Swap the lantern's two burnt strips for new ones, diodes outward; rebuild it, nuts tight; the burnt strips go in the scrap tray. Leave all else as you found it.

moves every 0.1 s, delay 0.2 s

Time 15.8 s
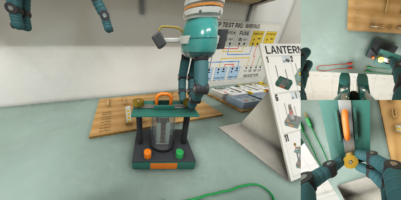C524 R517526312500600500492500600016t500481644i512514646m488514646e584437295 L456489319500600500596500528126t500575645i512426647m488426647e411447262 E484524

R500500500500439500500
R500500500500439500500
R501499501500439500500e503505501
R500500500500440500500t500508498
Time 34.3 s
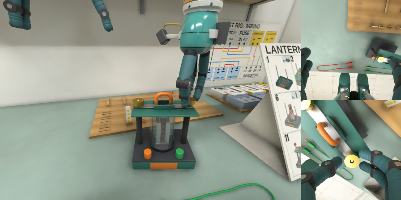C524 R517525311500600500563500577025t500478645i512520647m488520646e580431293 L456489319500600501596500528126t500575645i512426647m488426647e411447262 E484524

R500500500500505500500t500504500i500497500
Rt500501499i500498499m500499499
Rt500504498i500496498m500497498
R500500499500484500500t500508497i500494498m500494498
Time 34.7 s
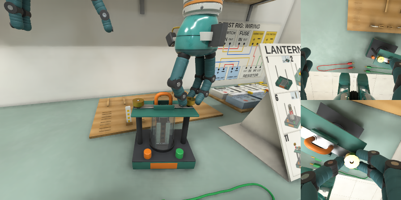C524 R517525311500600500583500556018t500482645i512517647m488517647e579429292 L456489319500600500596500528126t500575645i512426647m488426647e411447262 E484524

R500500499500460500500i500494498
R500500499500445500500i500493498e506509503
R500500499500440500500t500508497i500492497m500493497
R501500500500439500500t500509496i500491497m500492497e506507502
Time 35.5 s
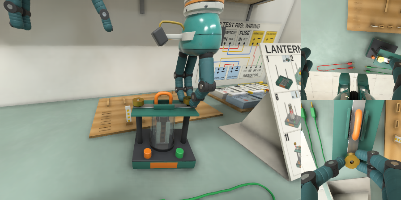C524 R517525311500600500471500596015t500483644i512515646m488515646e583434294 L455489319500600500596500528126t500575645i512426647m488426647e411447262 E484524

R500500500500440500500
R500500501499440500500e503507502
R500500501500439500500
R499500500500439500500
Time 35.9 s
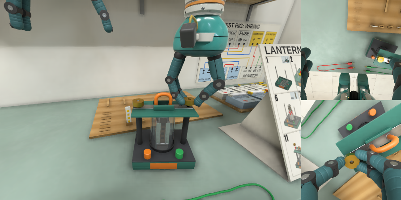C524 R517525312500600500407500537015t500483645i512514646m488515646e585439295 L455489319500600500596500528126t500575645i512426647m488426647e411447261 E484524

R499500500500440499500e501505502
R499500500500440499500
R499500500500439500500e501504502
R499500500500439500500
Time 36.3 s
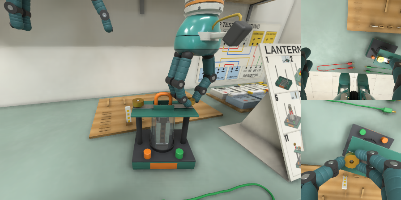C524 R517525312500600500414500450015t500483645i512515646m488515646e586441296 L456489319500600500596500528126t500575645i512426647m488426647e411447262 E484524

R499500499500439500500
R499499499500440500500e501505501
R498500499500440500500i500493497m500493498
R498500499500439500500t500505498i500496499m500497499e500504501
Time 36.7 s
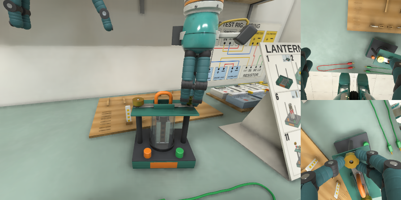C524 R517525312500600500486500401015t500482645i512514646m488514646e587444296 L456489319500600500596500528126t500575645i512426647m488426647e411447262 E484524

R499500498500440500500t500499500i500500501m500501500
R499498499500471500500t500498500i500501500m500502500
R499497500500519500500t500497500i500503500m500503500
R499497501500550500500t500497500i500504499m500504500e498492498
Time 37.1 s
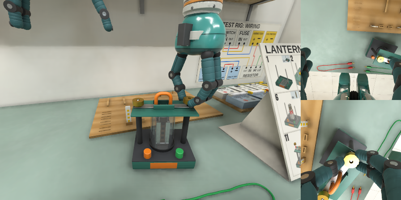C524 R517525312500600500565500424017t500481645i512515647m488515646e587446297 L455489319500600500596500528126t500575645i512426647m488426647e411447262 E484524

R500498501500560500500t500497500i500503499m500504500
R501497501500561500500t500499500i500502499
R501496500500560500500i500503500m500502500e499492498
R501495500500560500500t500499500m500502500e498489497
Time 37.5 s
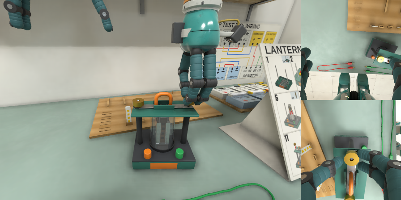C524 R517524312500600500499500400024t500478645i512519646m488519646e587444296 L455489319500600500596500528126t500575645i512426647m488426647e411447262 E484524

R501496499500560500500e498490497
R500497499500560500500m500502500e498492497
R500499500500560500500i500501500
R500500500500560500500e497493498
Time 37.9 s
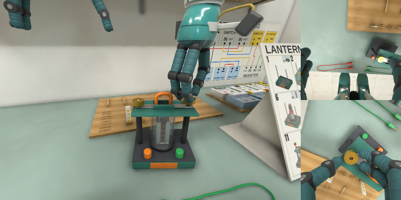C524 R517522312500600500421500438027t500477645i512521646m488521646e586440295 L455489319500600500596500528126t500575645i512426647m488426647e411447262 E484524

R501501499500561500500
R500500499500561500500e497491498
R500500499500560500500
R499502500500560500500
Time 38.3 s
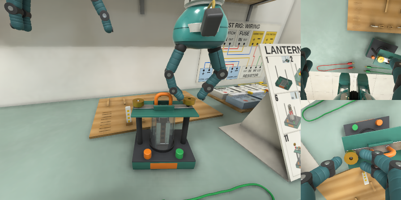C524 R517522311500600500406500534028t500477645i512522646m488523646e585437294 L456489320500600500596500528126t500575645i512426647m488426647e411447262 E484524

R499504500500561500500e494494499
R500505500500561500500e493491498
R500504500500560500500e494491498
R499504500500560500500e494492498
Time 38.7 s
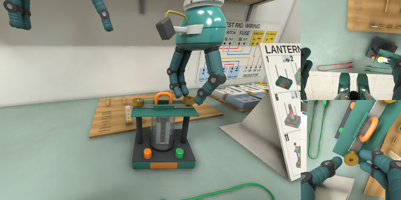C524 R517523311500600500458500591029t500477645i512522646m488523646e583435294 L456489319500600500596500528126t500575645i512426647m488426647e411447262 E484524

R499503500500560500500e494492498
R499501500501560500500t500504500i500496500m500496500
R500504499500560500500
R499501500500545500500t500504500m500496500e494492498
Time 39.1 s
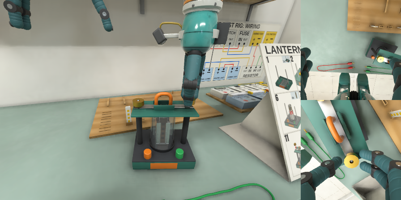C524 R517525311500600500544500590028t500477645i512522646m488523646e580431293 L456489319500600500596500528126t500575645i512426647m488426647e411447261 E484524

R500500500500521500500t500504500i500496500m500496500
Rt500504500i500496500m500496500
Rt500501500i500501500m500499500
Rt500503499i500498499m500498499
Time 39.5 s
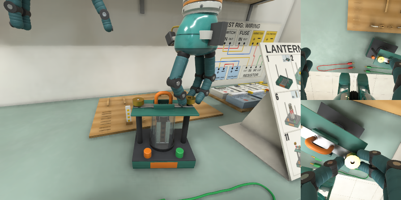C524 R517525311500600500583500556019t500482645i512518646m488518646e578428292 L455489319500600500596500528126t500575645i512426647m488426647e411447262 E484524

R500501500500486500500t500507497i500495498m500495498
R501501500500465500500t500510496i500492497m500492497
R501500499500451500500t500507497i500494498m500494498e507508502
R501500499500446500500
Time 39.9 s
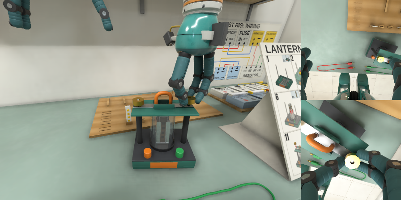C524 R517525311500600500574500568016t500483645i512517646m488517646e578428293 L455489319500600500596500528126t500575645i512426647m488426647e411447262 E484524

R501500500500446500500t500508497i500494498m500494498e506507501
R501500500500446500500t500509497i500493498m500493498
R501499500500446500500t500510497i500492498m500492498
R501500501500446500500t500511496e505507502
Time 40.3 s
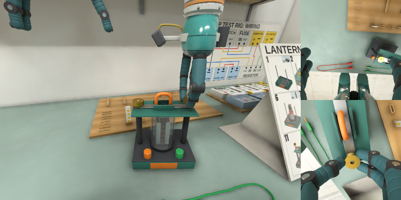C524 R517525311500600500504500600016t500484645i512516646m488517646e581433293 L455489319500600500596500528126t500575645i512426647m488426647e411447262 E484524

R501500501500446500500m500491497
R501500501500446500500i500492497
R501500501500447500500e504505501
R501500501500446500500
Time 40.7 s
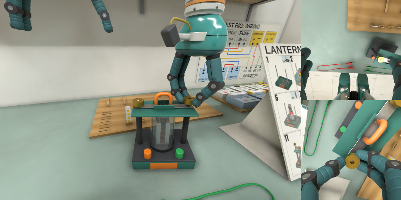C524 R518525311500600500431500572015t500484645i512516646m488516646e584436294 L455489319500600500596500528126t500575645i512426647m488426647e411447262 E484524

R500500501500446500500
R500500501500447499500e501506502
R499500502500446499500
R499500501500446500500
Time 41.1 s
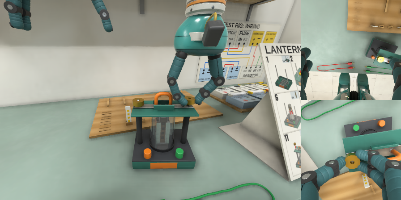C524 R518525312500600500400500500015t500484645i512516646m488516646e586439295 L456489319500600500596500528126t500575645i512426647m488426647e411447262 E484524

R500500500500460500500e501504501
R500501500500482500500
R499500500500496500500t500509497i500494498m500494498
Rt500507498i500495499m500495499
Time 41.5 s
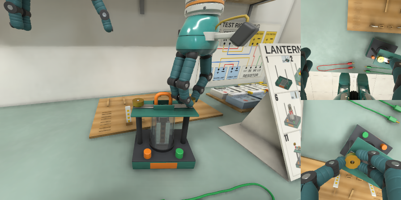C524 R518525312500600500421500439015t500484645i512516646m488516646e586441296 L455489319500600500596500528126t500575645i512426647m488426647e411447262 E484524

Rt500507497
R500499500m500495498
R499498500
R499496499
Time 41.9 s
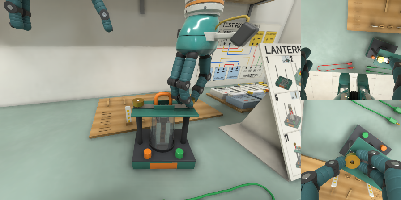C524 R518525312500600500421500439015t500484645i512516646m488517646e586441296 L455489319500600500596500528126t500575645i512426647m488426647e411447262 E484524

R499495499
R500494500
R500493500
R500492500
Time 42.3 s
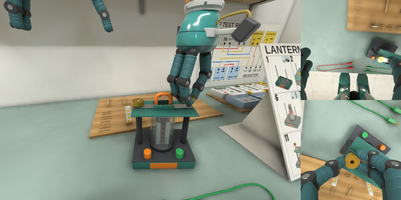C524 R517524312500600500421500439015t500483645i512516646m488516646e586441295 L456489319500600500596500528126t500575645i512426647m488426647e411447262 E484524

R500492500
R500495500
R500498500
hold
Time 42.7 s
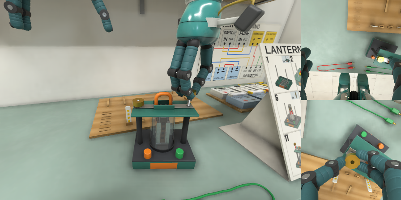C524 R517520312500600500421500439015t500484645i512516646m488516646e587440295 L456489319500600500596500528126t500575645i512426647m488426647e411447262 E484524

hold
R501498500
R505490498500499500500
R512485495500498500500
R527497491500496500500
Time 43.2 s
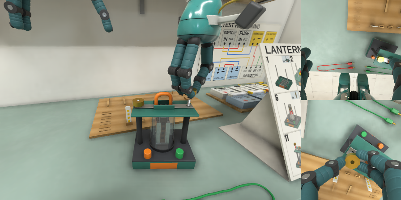C524 R518519312500600500421500439015t500484645i512516646m488516646e587439294 L455489319500600500596500528126t500575645i512426647m488426647e411447262 E484524

R539515487500495500500e534503483
R543530485500495500500
R538536487500495500500
R526536490499496499500
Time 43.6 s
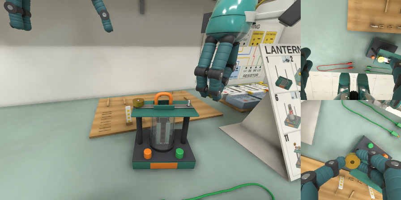C524 R530521308500600501425500434015t500484645i512516646m488516646e597439289 L455489319500600500596500528126t500575645i512426647m488426647e411447262 E484524

R515531494
R508526497500499500500
R506524498
R504523498
